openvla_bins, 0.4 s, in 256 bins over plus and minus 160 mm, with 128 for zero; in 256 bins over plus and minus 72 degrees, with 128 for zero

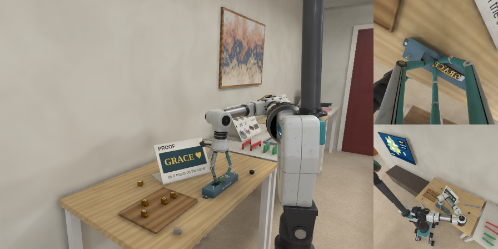R 147 263 1157, -4 98 17, 60 -12 79, 15, tips 0 -12 197, 15 6 198, -13 5 198. Base. Camera 544, 0 -98 -21

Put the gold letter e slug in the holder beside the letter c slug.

128 125 128 128 128 128 28 128 126 128 134 129 130 121 130 130 128 128 128
